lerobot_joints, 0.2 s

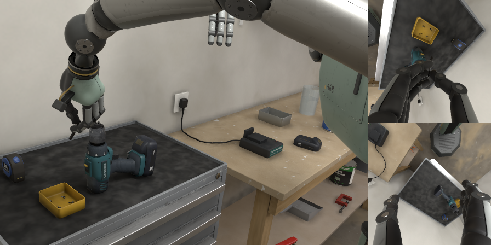R joints -1 137 32 123 -79 53 53, 369 -315 413, 0 0 -100, 0 100 0, 126, tips 0 -75 145, 23 74 147, 0 74 147, -23 74 147. L joints 114 2 -127 65 -35 35 -31, 691 -75 228, 16 -40 -90, 91 -31 29, 1, tips 0 9 145, 23 -2 145, 0 -10 148, -23 -5 146. Torso joints 880. Camera 501 738 559, -6 -93 -36, -100 3 9
{"right_j1.pos": -0.7, "right_j2.pos": 136.9, "right_j3.pos": 31.7, "right_j4.pos": 123.4, "right_j5.pos": -79.1, "right_j6.pos": 53.2, "right_j7.pos": 53.2, "right_grip.pos": 100, "right_thumb_x.pos": 0.0, "right_thumb_y.pos": -75.3, "right_thumb_z.pos": 145.1, "right_index_x.pos": 23.0, "right_index_y.pos": 73.6, "right_index_z.pos": 146.7, "right_middle_x.pos": 0.0, "right_middle_y.pos": 73.6, "right_middle_z.pos": 146.7, "right_ring_x.pos": -23.0, "right_ring_y.pos": 73.6, "right_ring_z.pos": 146.7, "left_j1.pos": 114.3, "left_j2.pos": 2.3, "left_j3.pos": -126.8, "left_j4.pos": 65.0, "left_j5.pos": -35.4, "left_j6.pos": 35.3, "left_j7.pos": -30.5, "left_grip.pos": 1, "left_thumb_x.pos": 0.0, "left_thumb_y.pos": 8.7, "left_thumb_z.pos": 144.7, "left_index_x.pos": 23.0, "left_index_y.pos": -2.2, "left_index_z.pos": 145.3, "left_middle_x.pos": 0.0, "left_middle_y.pos": -9.9, "left_middle_z.pos": 147.7, "left_ring_x.pos": -23.0, "left_ring_y.pos": -5.0, "left_ring_z.pos": 145.5, "t1.pos": 880.0}

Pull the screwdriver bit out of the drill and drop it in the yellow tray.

{"right_j1.pos": -0.6, "right_j2.pos": 137.0, "right_j3.pos": 31.4, "right_j4.pos": 123.1, "right_j5.pos": -79.3, "right_j6.pos": 53.3, "right_j7.pos": 52.8, "right_grip.pos": 100, "right_thumb_x.pos": 0.0, "right_thumb_y.pos": -75.3, "right_thumb_z.pos": 145.1, "right_index_x.pos": 23.0, "right_index_y.pos": 73.6, "right_index_z.pos": 146.8, "right_middle_x.pos": 0.0, "right_middle_y.pos": 73.6, "right_middle_z.pos": 146.8, "right_ring_x.pos": -23.0, "right_ring_y.pos": 73.6, "right_ring_z.pos": 146.8, "left_j1.pos": 112.6, "left_j2.pos": 4.2, "left_j3.pos": -127.8, "left_j4.pos": 72.3, "left_j5.pos": -34.0, "left_j6.pos": 19.7, "left_j7.pos": -36.4, "left_grip.pos": 0, "left_thumb_x.pos": 0.0, "left_thumb_y.pos": 4.7, "left_thumb_z.pos": 143.7, "left_index_x.pos": 23.0, "left_index_y.pos": -2.1, "left_index_z.pos": 145.4, "left_middle_x.pos": 0.0, "left_middle_y.pos": -1.9, "left_middle_z.pos": 144.7, "left_ring_x.pos": -23.0, "left_ring_y.pos": -4.7, "left_ring_z.pos": 145.4, "t1.pos": 878.7}
